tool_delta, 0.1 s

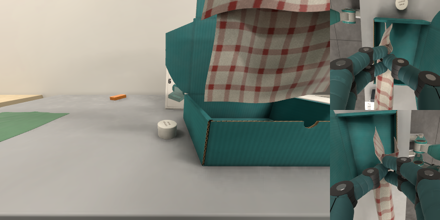R 279 -190 190, 1 100 0, -1 0 -100, 0, tips 0 -5 146, 12 5 147, -12 6 147. L 87 -190 191, -1 100 -1, 0 1 100, 0, tips 0 6 145, 12 -5 147, -12 -3 146. Base. Head 0 19. Camera 152, 0 33 95, 100 0 0

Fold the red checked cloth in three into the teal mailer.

R525502523500501500501t500527484i500481490m500479490 L475498523500499500501t500475485i500520489m500518490 B500500500 E501500
